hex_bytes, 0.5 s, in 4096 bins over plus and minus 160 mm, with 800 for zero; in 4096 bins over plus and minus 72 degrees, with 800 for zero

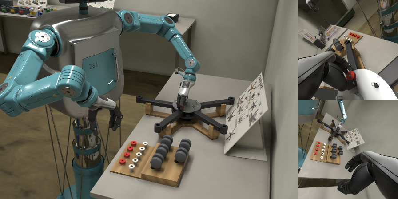R -129 572 908, 0 100 0, 78 0 62, 46, tips 15 16 125, 23 77 125, 6 77 126. L 187 833 1554, 0 100 1, 35 -1 93, 24, tips 15 -27 125, 24 -66 126, 6 -67 126. Base. Camera 941, 1 46 89, 100 -2 0

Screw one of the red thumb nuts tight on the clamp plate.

8008008008008008008508008008008008008008008008007FB7E67F78097FC68ECD07FE8397F47F57F3803800874802800800800
